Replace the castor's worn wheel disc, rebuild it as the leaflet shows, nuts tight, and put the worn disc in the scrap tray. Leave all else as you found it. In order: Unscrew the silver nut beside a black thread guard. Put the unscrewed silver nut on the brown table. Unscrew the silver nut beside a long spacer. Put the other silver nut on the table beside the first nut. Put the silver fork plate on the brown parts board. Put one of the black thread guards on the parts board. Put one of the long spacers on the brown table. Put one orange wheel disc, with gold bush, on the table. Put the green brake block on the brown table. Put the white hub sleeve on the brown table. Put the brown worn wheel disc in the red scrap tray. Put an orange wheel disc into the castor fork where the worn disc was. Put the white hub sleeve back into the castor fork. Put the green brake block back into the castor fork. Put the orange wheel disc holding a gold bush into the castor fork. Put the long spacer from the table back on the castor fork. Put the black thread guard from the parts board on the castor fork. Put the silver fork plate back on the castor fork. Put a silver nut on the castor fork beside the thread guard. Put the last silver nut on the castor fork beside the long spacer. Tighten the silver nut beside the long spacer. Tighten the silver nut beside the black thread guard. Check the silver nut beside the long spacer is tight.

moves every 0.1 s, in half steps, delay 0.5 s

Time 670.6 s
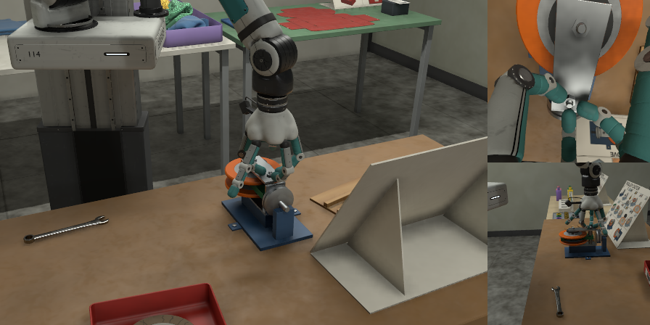C526 R515639512500600500592500461018t500483632i611464631m510514632r490514632l391464632e455504553

Rt500505500m497496500r503496500
Rt500505500m497496500r503496500
Rt500505500m500499500r503496500
Rt500500499m500500499r503496500
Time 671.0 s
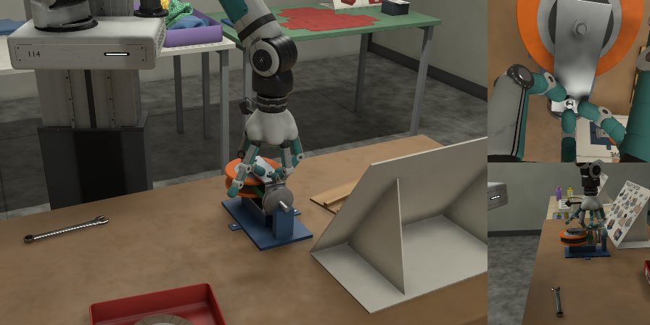C526 R515639512500600500592500461019t500483633i612464630m511514632r489515632l390465632e455504553

R498500502500502500500t500503497m498497497r501498497
R500500502500506500500t500507494i496501503m494492494r504495494l500500499
R499502504500510500500t500510493i494502505m494491494r505493493l503501503
R499502504500514500500t500511492i494502505m494491493r506493493l505502504
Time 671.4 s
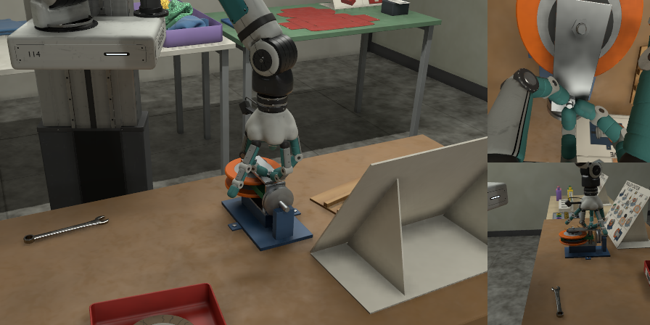C526 R515639512500600500592500461010t500488633i612464630m508512634r492511633l390465632e455504553

R499502504500518500500t500512491i494502505m493491492r506492492l505501504
R499504504500520500500t500513489i494502505m492490491r507491491l505501504
R501504504500520500500i494502504l505502504
R499504504500520500500i494502504l503501502
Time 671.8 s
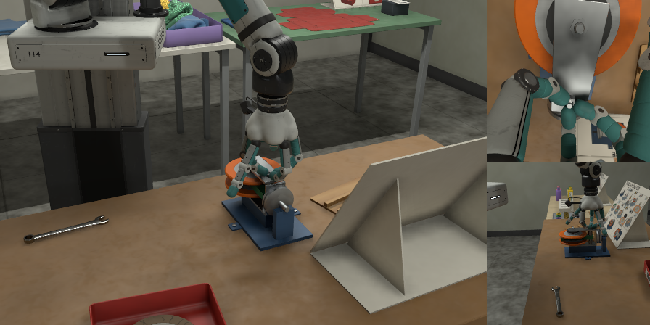C526 R515639512500600500591500458009t500488632i609465632m508511632r493510632l393465634e455504553

R499504504500516500500i493502504
R499504504500512500500i493502504
R499504504500508500500i493502504
R499504504498508500500i494502503
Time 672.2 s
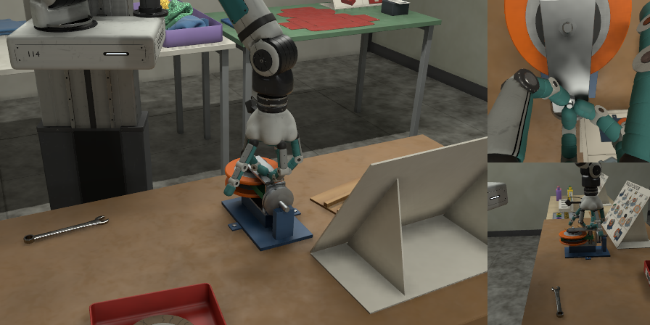C526 R515639512500600500584500446009t500488632i602467638m508510632r493510632l398467639e455504553

R499504504498508500500
R499504504500506500500
R499504504500506500500
R499504504500508500500
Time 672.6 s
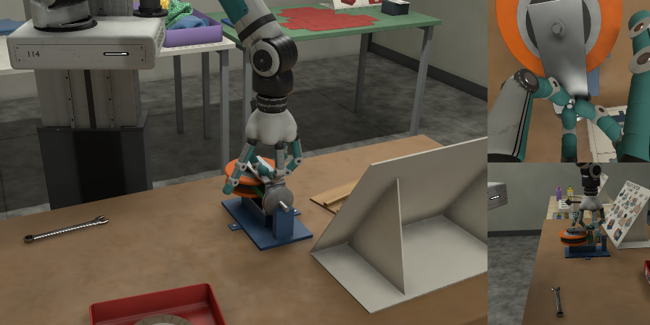C526 R515639512500600500579500439009t500488632i594470643m509510632r494510632l403469642e455504553

R499504504500508500500
R499502504500508500500
R499502504500506500500
R499502504500506500500
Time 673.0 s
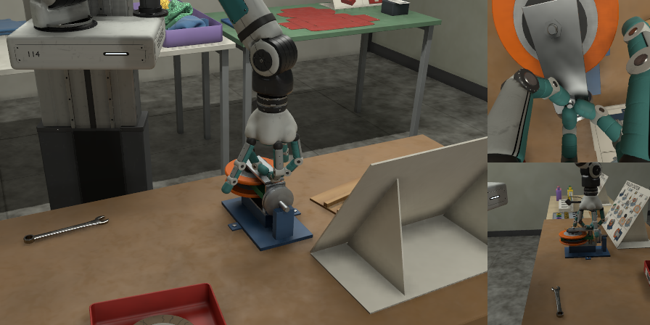C526 R515639512500600500576500435009t500488632i590471645m509510632r494510632l403469642e455504553

R500502502500510500500i499500501r505490491l497499498
R500502502500516498500
R500502502498518498500
R500504502498518500500
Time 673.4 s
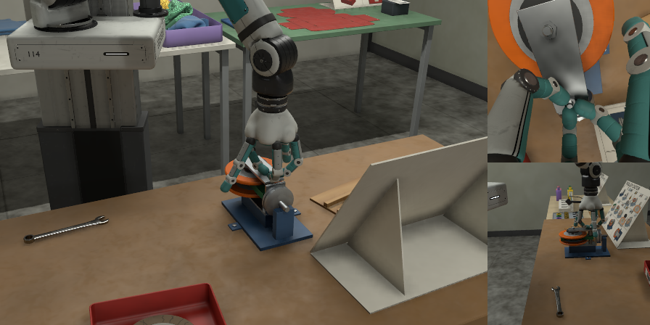C526 R515639512500600500573500431009t500488632i590471645m509510632r494510632l403469642e455504553

R500504502500520500500
R500504502500520500500
R500504502500520500500m490492492r504489492
R500504502500520500500
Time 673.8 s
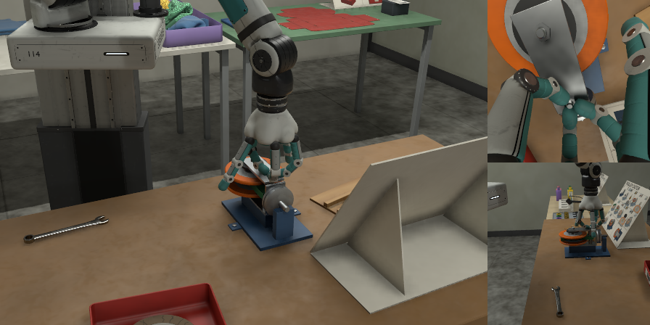C526 R515639512501600500566500425009t500488632i589471645m509510632r494510632l402468641e455504553

R500504502500520500500
R500504502500520500500
R500504502500518500500
R500504502500512500500
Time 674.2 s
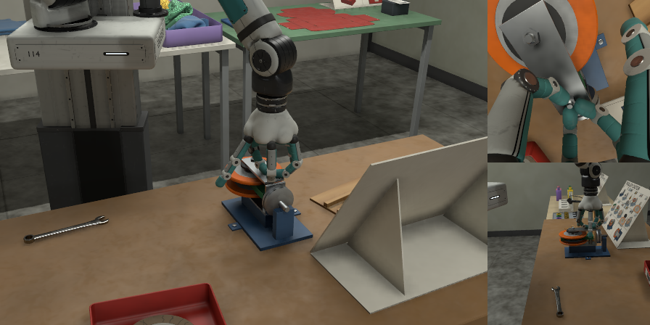C526 R515639512500600500555500416009t500488633i589471645m510510632r495510632l401468641e455504553

R500504502498508500500
R500504502498508500500
R500504502500508500500t501514489m489493492r502488492
R500504502500506500500
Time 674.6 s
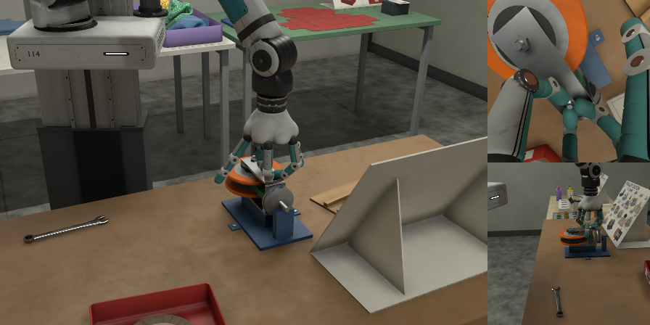C526 R515639512500600500543500410009t500488633i589471645m509509632r495511632l401468641e455504553

R500504502500506500500
R500504500500508500500
R498504500500508498500
R498504500500506498500
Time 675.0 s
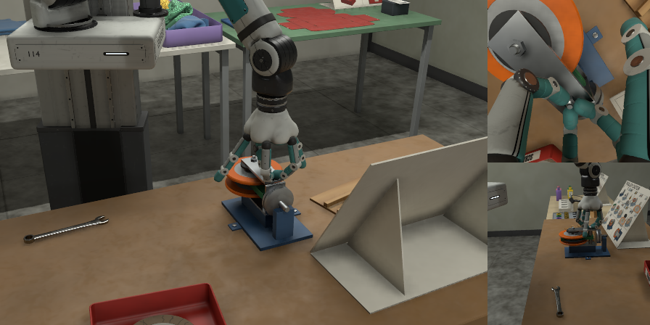C526 R515639512500600500538500408009t500488632i589471645m509509632r494511632l401468641e455504553

R498504500500506500500
R500504500500508500500
R500504500500510500500
R500504500500514500500
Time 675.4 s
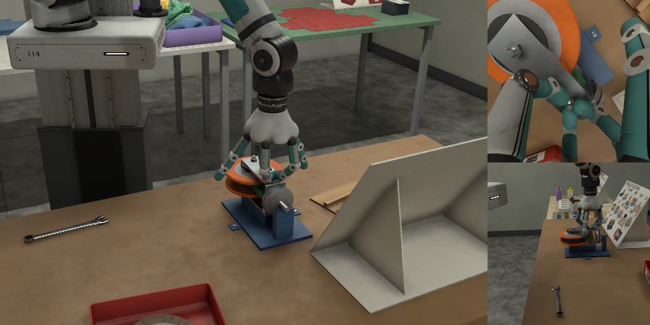C526 R515639512500600500534500406009t500488632i589471645m508510632r494511632l401468641e455504553

R500504500500518500500t501514488m490494493r503487491
R498504500500520500500
R498504500500520500500
R498504500500520500500
